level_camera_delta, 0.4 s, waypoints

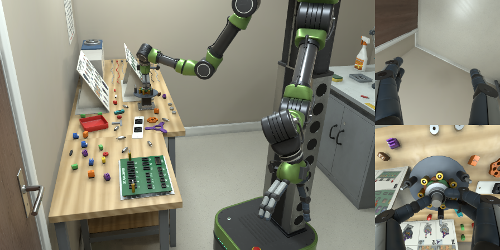R -236 725 2018, -1 100 5, 16 5 -99, 22, tips 0 -19 128, 12 20 130, -12 20 130. L 264 627 763, -15 88 -46, 87 33 35, 126, tips 0 75 145, 12 -74 147, -12 -74 147. Base. Camera 1654, 0 43 90, 100 -1 0

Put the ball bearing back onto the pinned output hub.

R498501501500500500485t500502499i500497499m500497499 L500500500500500500500 B500500500
